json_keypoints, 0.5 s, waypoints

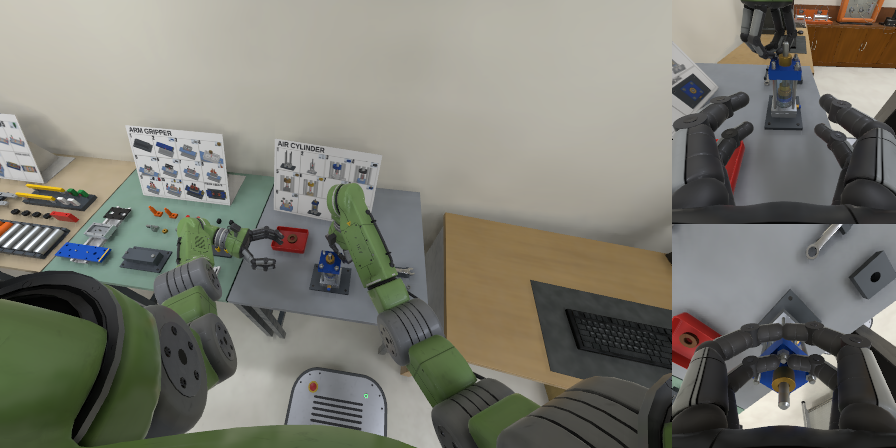R 494 45 149, 0 0 -100, -71 -71 0, 0, tips 19 -7 130, 18 5 130, -18 11 131, -18 -13 131. L 461 259 160, 0 -97 -26, -100 0 0, 72, tips 18 44 147, 18 -44 147, -18 -43 147, -18 44 146. Base. Camera 106 14 843, 58 8 -81, 14 -99 0
{"right": {"points": [494.0, 44.7, 269.4, 501.0, 52.0, 149.4, 486.8, 37.9, 149.4], "thumb": [18.6, -6.6, 129.8], "index": [18.4, 4.8, 129.9], "middle": [-18.4, 10.7, 131.0], "ring": [-18.4, -12.8, 131.0]}, "left": {"points": [461.1, 375.1, 190.2, 415.0, 259.1, 159.5, 507.2, 259.0, 159.5], "thumb": [18.4, 44.0, 146.6], "index": [18.4, -44.2, 146.7], "middle": [-18.4, -43.4, 146.9], "ring": [-18.4, 44.3, 146.4]}, "base": [0.0, 0.0, 0.000]}

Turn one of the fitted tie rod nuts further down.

{"right": {"points": [486.6, 39.5, 268.6, 496.3, 42.4, 148.7, 477.0, 37.2, 148.6], "thumb": [18.6, 0.6, 125.4], "index": [18.4, -7.2, 122.5], "middle": [-18.4, -3.7, 122.5], "ring": [-18.4, 1.8, 122.5]}, "left": {"points": [461.1, 374.7, 190.3, 415.1, 258.8, 159.6, 507.0, 258.7, 159.6], "thumb": [18.4, 43.9, 146.6], "index": [18.4, -44.3, 146.7], "middle": [-18.4, -43.7, 146.9], "ring": [-18.4, 43.9, 147.2]}}
